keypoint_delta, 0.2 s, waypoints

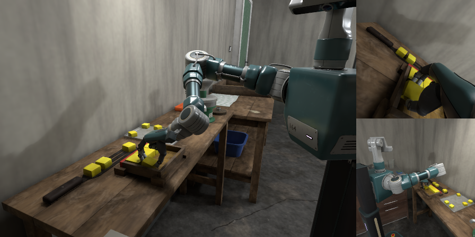R -95 359 664, -23 97 12, -87 -26 41, 41, tips 15 18 124, 24 74 125, 6 74 125, -10 41 61, -21 40 55. Base. Camera 418, 0 30 95, 100 0 0

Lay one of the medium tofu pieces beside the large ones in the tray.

R497503499495498502503500498t500501500i500499500m500499500r500500501l501499500 B500500500
